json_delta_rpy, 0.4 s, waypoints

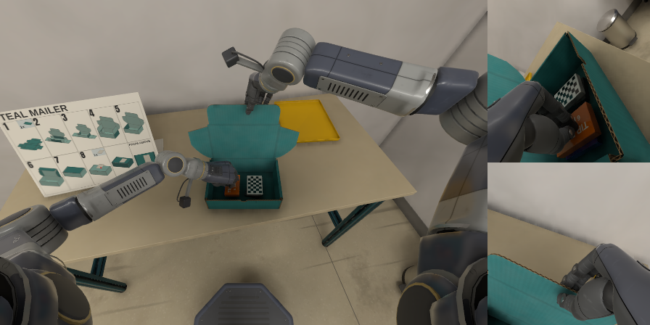R 581 -14 1141, 3 25 -97, 100 0 3, 0, tips 15 38 125, 21 52 126, 4 53 125, -13 52 122, -28 52 110. L 472 52 893, 25 -15 -95, -3 99 -17, 0, tips 12 -48 122, 18 -51 126, 4 -51 125, -12 -51 122, -28 -53 109. Base. Head 0 52. Camera 108 1 1491, 62 0 -79, 0 -100 0

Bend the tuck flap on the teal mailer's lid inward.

{"right": {"position": {"x": -29.9, "y": -1.6, "z": -6.2}, "rotation": {"roll": -0.2, "pitch": -26.8, "yaw": -0.2}, "thumb": {"thumb_x": 5.0, "thumb_y": 36.0, "thumb_z": -20.0}, "index": {"index_x": -2.3, "index_y": -20.8, "index_z": -10.6}, "middle": {"middle_x": 1.0, "middle_y": -8.0, "middle_z": -5.0}, "ring": {"ring_x": 1.4, "ring_y": -4.0, "ring_z": -2.6}, "little": {"little_x": 1.7, "little_y": -3.9, "little_z": -1.6}}, "left": {"position": {"x": -0.4, "y": 0.8, "z": -7.2}, "rotation": {"roll": 0.7, "pitch": 0.2, "yaw": -0.1}, "thumb": {"thumb_x": 7.7, "thumb_y": -24.4, "thumb_z": -13.3}, "index": {"index_x": 1.3, "index_y": 19.0, "index_z": -8.3}, "middle": {"middle_x": 1.1, "middle_y": 9.2, "middle_z": -4.3}, "ring": {"ring_x": 0.0, "ring_y": -0.1, "ring_z": -0.1}, "little": {"little_x": 0.5, "little_y": 0.0, "little_z": -0.1}}, "base": {"forward": 0.1, "left": -0.2, "turn_left": 0.0}}
